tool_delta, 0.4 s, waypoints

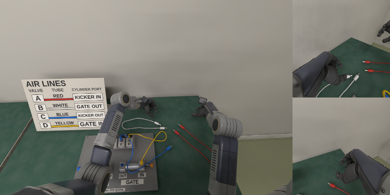R 250 533 393, -37 83 42, 68 -6 73, 14, tips 15 26 124, 15 67 126, 6 44 74, -10 40 66, -21 39 59. L 44 597 429, 48 85 -23, -41 -2 -91, 12, tips 15 -27 125, 15 -65 126, 6 -44 74, -10 -41 66, -21 -39 59. Base. Camera 695, 0 74 68, 100 0 0

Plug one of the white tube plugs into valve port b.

R483524503501503511501t500500500i500500500m500499499l500500500 L484498554499506506501t500500500i500500500m500500500r500500500l500500500 B500500500
